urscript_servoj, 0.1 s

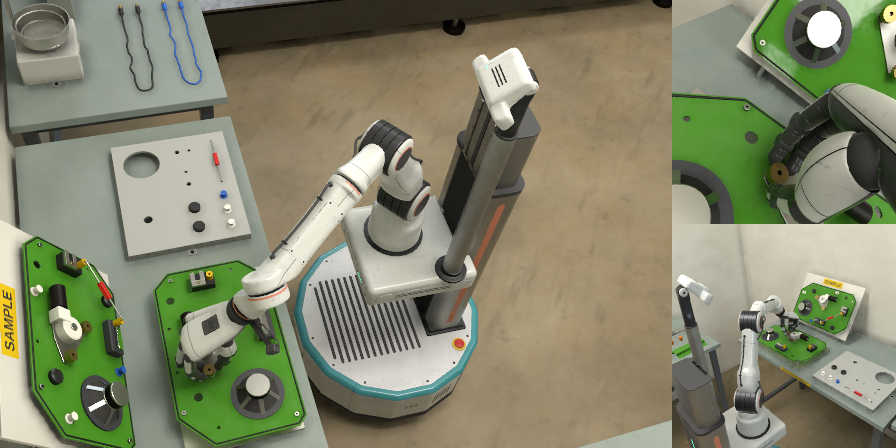R joints -37 21 88 -42 49 38, 642 374 52, 0 0 -100, 100 6 0, 19, tips 18 45 176, 34 87 178, 7 84 177, -14 61 79, -31 60 73. Torso joints 331. Base. Camera 689 1105 1601, -23 -55 -80, -96 26 9
servoj([-0.6517, 0.3694, 1.5378, -0.7413, 0.8624, 0.6641])
rq_move(219)
set_thumb([0.018, 0.045, 0.176])
set_index([0.034, 0.087, 0.178])
set_middle([0.007, 0.084, 0.177])
set_ring([-0.014, 0.061, 0.079])
set_little([-0.031, 0.060, 0.073])
set_torso([0.331])
set_base([0.000, 0.000, 0.0000])

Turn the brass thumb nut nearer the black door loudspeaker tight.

servoj([-0.6539, 0.3623, 1.5155, -0.7427, 0.9000, 0.6447])
rq_move(207)
set_thumb([0.019, 0.041, 0.176])
set_index([0.034, 0.091, 0.178])
set_middle([0.007, 0.090, 0.177])
set_ring([-0.014, 0.060, 0.080])
set_little([-0.031, 0.059, 0.074])
set_base([0.000, 0.000, 0.0006])
